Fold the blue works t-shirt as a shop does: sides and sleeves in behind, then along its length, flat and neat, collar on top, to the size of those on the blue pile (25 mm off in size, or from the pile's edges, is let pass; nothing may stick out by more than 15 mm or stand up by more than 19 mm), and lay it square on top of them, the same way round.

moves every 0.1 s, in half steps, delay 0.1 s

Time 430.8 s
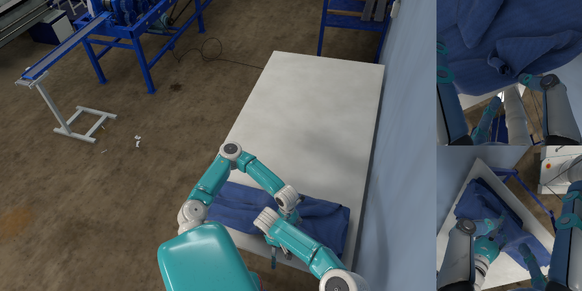C548 R524777383525596515411517542045t500471623i593500611m500529623r404500609e551708317 L539815421509600497599491490040t500527623i596500608m500474623r404500608e482759473

L545442538499518493500
L545442538500518494500
L547442539501516492500
L542446534499516493500
L524466521500510496500
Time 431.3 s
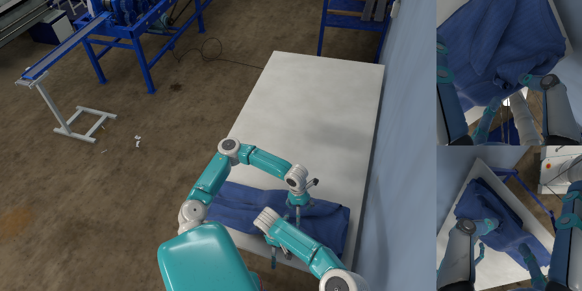C548 R524777383525596515411517542045t500471623i593500611m500529623r404500609e551708317 L552801432515599494595484475040t500527623i596500608m500474623r404500608e483753472

L506486507
hold
hold
L496508498502514501500t500496500m500504500
L493520497504530502500t500497499i500500501m500505499
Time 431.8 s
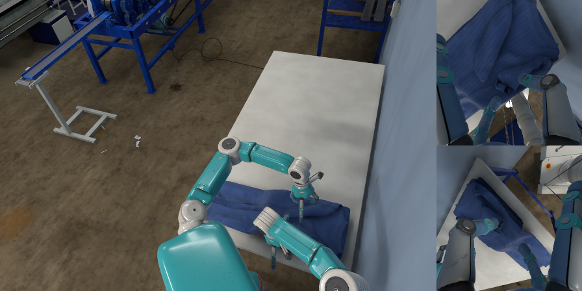C548 R524777383525596515411517542045t500471623i593500611m500529623r404500609e551708317 L556797435516598493593483469039t500526623i596500608m500474623r404500608e484752472

L491526496505534504500t500497500m500503500
L491526496505534504500t500497499m500505498
L491524496506534502500t500493497i496500503m500510496r503500502
L490522498506534502500t500499500i500500499m500502500r501500500
L488522497505534504500t500502502i501500499m500497502r499500499
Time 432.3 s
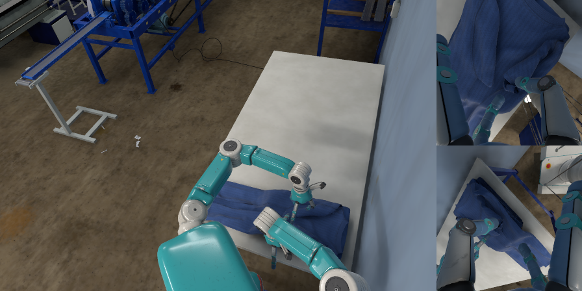C548 R524777383525596515411517542045t500471623i593500611m500529623r404500609e551708317 L553805434511599494579488440023t500519621i594500610m500483621r405500610e484755472

L491524496505534504500
L491524496505534504500t500502501
L491524496505534504500
L490524498506534502500m500499500
L490524498506534502500
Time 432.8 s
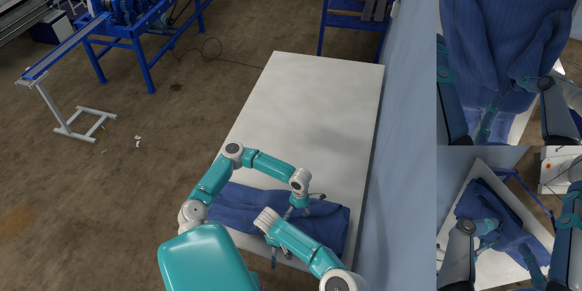C548 R524777383525596515411517542045t500471623i593500611m500529623r404500609e551708317 L551812434505600496556494417031t500523623i596500608m500478623r403500608e485758471

L491522496505534504500
L491522496505534504500
L491524496505534504500
L491522496506530502500
L493512497504518502500
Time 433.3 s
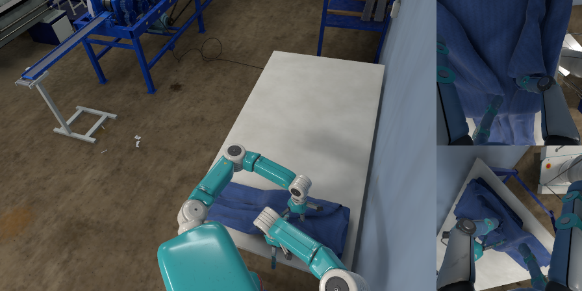C548 R524777383525596515411517542045t500471623i593500611m500529623r404500609e551708317 L549820433501600499526499404032t500523623i596500608m500478623r403500608e486761470

hold
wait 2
L500498500
L498504499
L498508499
L498508499
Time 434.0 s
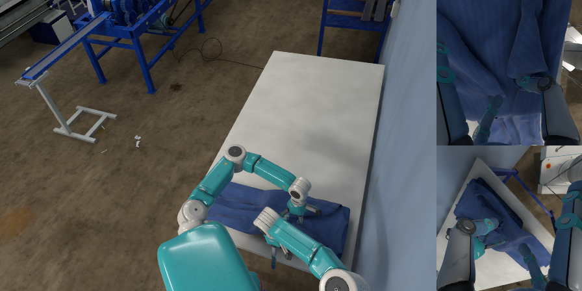C548 R524777383525596515411517542045t500471623i593500611m500529623r404500609e551708317 L548822433500600500522500402032t500523623i596500608m500478623r403500608e487762470

L498506499
L498506499
L498508499
L496508498
L496508498
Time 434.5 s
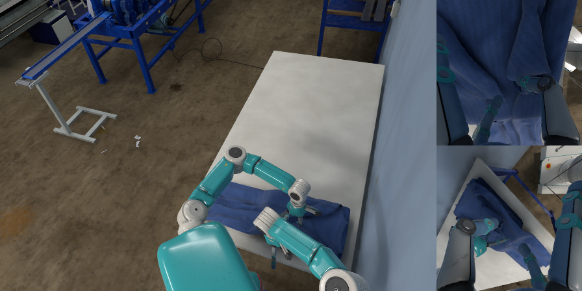C548 R524777383525596515411517542045t500471623i593500611m500529623r404500609e551708317 L548825433500600501522501402032t500523623i596500608m500478623r403500608e487764470

L498508499498500499500
L498508499
L498506499
L499506497
L499506497
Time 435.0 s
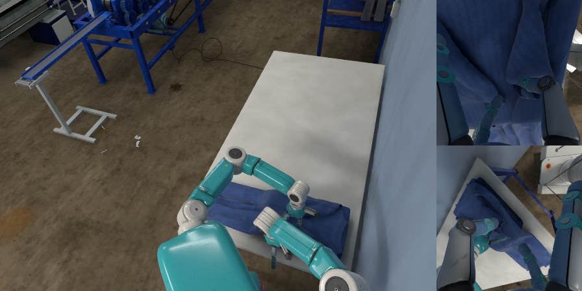C548 R524777383525596515411517542045t500471623i593500611m500529623r404500609e551708317 L547828433500600500521500402032t500523623i596500608m500478623r403500608e486766470

L498508499
L497508501
L498508499
L496508498
L496508498
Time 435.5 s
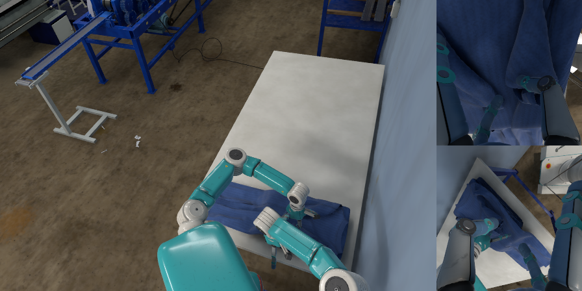C548 R524777383525596515411517542045t500471623i593500611m500529623r404500609e551708317 L548831433500600500522500402032t500523623i596500608m500478623r403500608e486767470

L498506499
L500506500
L500508500
L498508499
L498508499
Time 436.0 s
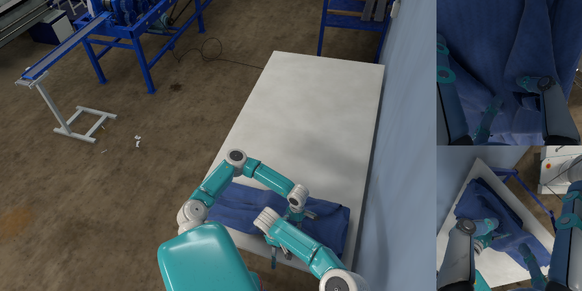C548 R524777383525596515411517542045t500471623i593500611m500529623r404500609e551708317 L547834433500600500521500402032t500523623i596500608m500478623r403500608e486769470

L498508499
L498508499
L498504499
hold
L500498500
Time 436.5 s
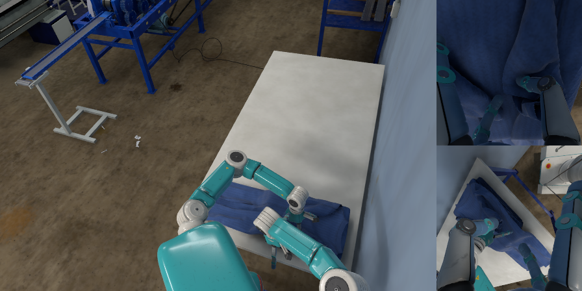C548 R524777383525596515411517542045t500471623i593500611m500529623r404500609e551708317 L547837433500600500522500402032t500523623i596500608m500478623r403500608e486770469

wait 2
L498496499
hold
Lt500499499
hold
Lt500495500m500505500
Lt500496500
Lt500496500m500505500
Lt500495500m500505500
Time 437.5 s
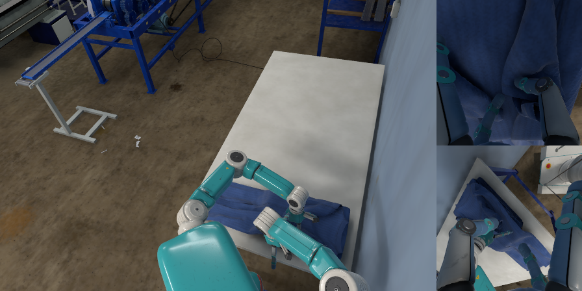C548 R524777383525596515411517542045t500471623i593500611m500529623r404500609e551708317 L547837433500600500522500402024t500519623i596500608m500481623r403500608e486770469

Lm500505500
Lt500495500m500505500
Lt500495500m500506500
Lt500495500m500506500
Lt500495500m500506500
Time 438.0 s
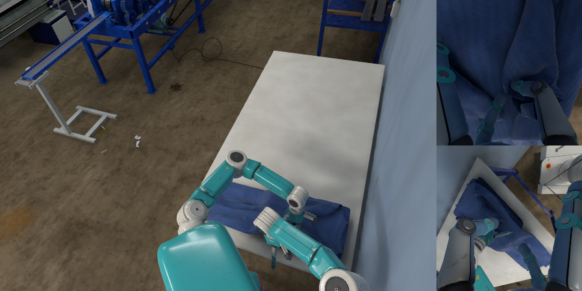C548 R524777383525596515411517542045t500471623i593500611m500529623r404500609e551708317 L547837433500600500522500402011t500512623i596500608m500488624r403500608e486770469

Lt500495500m500506500
Lt500495500m500506500
Lt500494500m500508502
Lt500494499m500508500
Lt500493499m500509498
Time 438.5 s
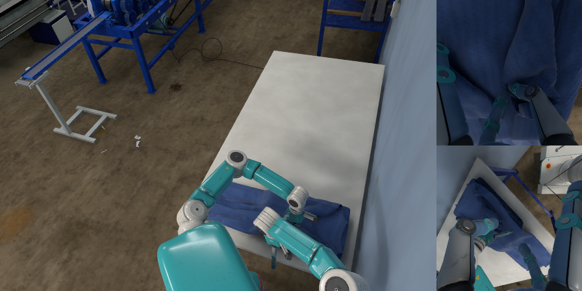C548 R524777383525596515411517542045t500471623i593500611m500529623r404500609e551708317 L547837433500600500521500402000t500507624i596500608m500493628r403500608e486770469

Lt500495498m500508497
Lt500492496i499500501m500514494r502500502
Lt500488493i495500504m500520490r505500504
Lt500487493m500522489r505500504
Li495500504r505500504
Li495500504r505500504
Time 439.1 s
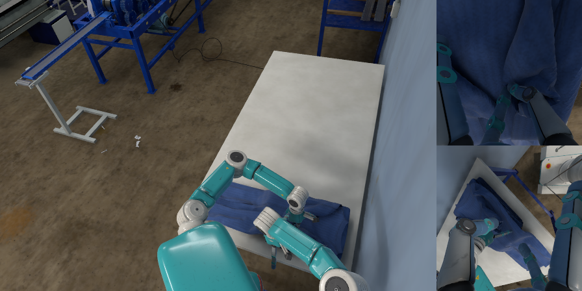C548 R524777383525596515411517542045t500471623i593500611m500529623r404500609e551708317 L547837433500600500522500402000t500506625i593500611m500495627r407500612e486770469

Li495500504r505500504
Li494500504r506500504
Li494500504r506500504
L500494500t500485491i494500504m500525487r506500504
L503486503500498500500i494500503m500525486r506500503
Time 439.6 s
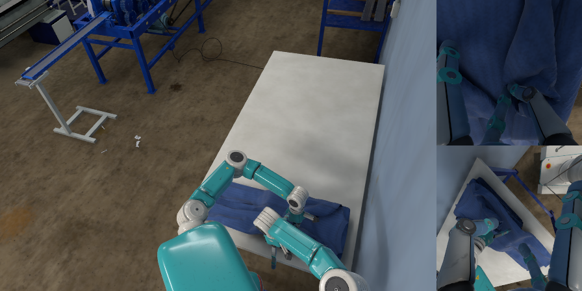C548 R524777383525596515411517542045t500471623i593500611m500529623r404500609e551708317 L547837433500600500522500402000t500506625i585500617m500495627r415500617e486770469

L506478507t500484490i495500503r504500502
L507476505500498500500i496500502m500526485
L507476505i496500502r503500501
L506476507500498500500i497500501
L506474507r503500501
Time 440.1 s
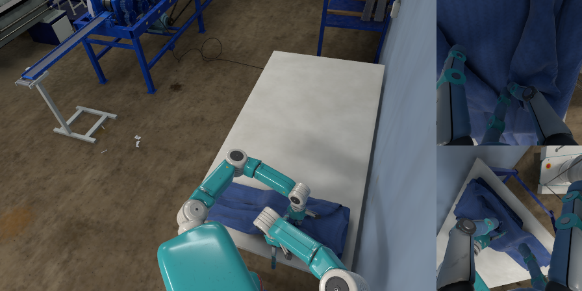C548 R524777383525596515411517542045t500471623i593500611m500529623r404500609e551708317 L549833434500600500523500403000t500506625i578500621m500495627r421500620e487768469

L506474507502498501500i498500501r502500501
L505480504
L502488501500498500500
L500494500
hold
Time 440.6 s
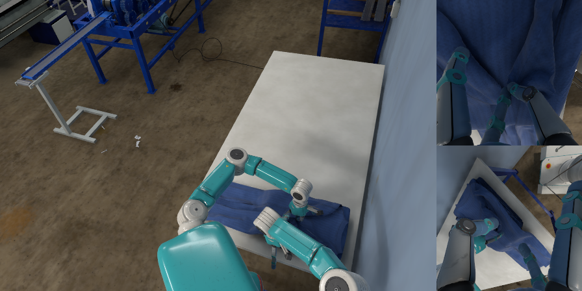C548 R524777383525596515411517542045t500471623i593500611m500529623r404500609e551708317 L551828436500600500525500403000t500506625i575500622m500495627r424500622e487766469

hold
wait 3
L507494505500498500500
L513490510500496500500
L517488511500496500500
L517490511501496498500
